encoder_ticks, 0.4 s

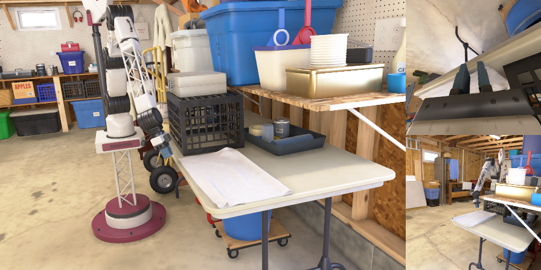R joints 81 25 19 102 42 27 -89, 213 -822 777, 34 -17 -93, 48 88 2, 18. Camera -3 -2274 1270, 25 93 -27, 96 -28 -6
2966,2332,2260,3213,2531,2357,1037,18

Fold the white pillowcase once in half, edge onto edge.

2957,2362,2222,3186,2355,2449,1075,18
